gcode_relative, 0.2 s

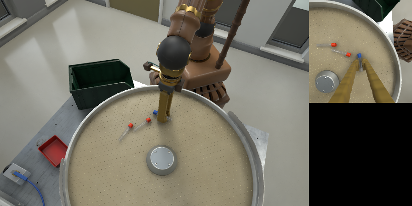R 529 575 289, 0 0 -100, -71 -70 0, 11. Camera 755 967 990, -24 -53 -81, -94 35 6

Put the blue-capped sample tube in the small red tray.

G91 G1 X2.0 Y-1.0 Z19.0 A0.0 B0.0 C0.0 S7.8
